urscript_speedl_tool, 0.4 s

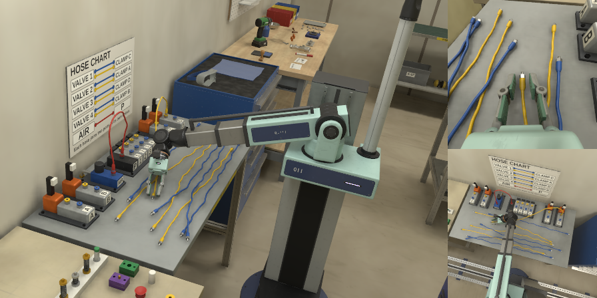R -148 1001 1500, -3 57 -82, -100 0 4, 26. Base. Camera 1020, 6 46 88, 99 -12 0

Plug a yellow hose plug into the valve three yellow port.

speedl(in_tool([0.000, 0.000, 0.000, 0.00, 0.00, 0.00]), a=5)
rq_move(255)
set_base([0.000, 0.000, 0.000])
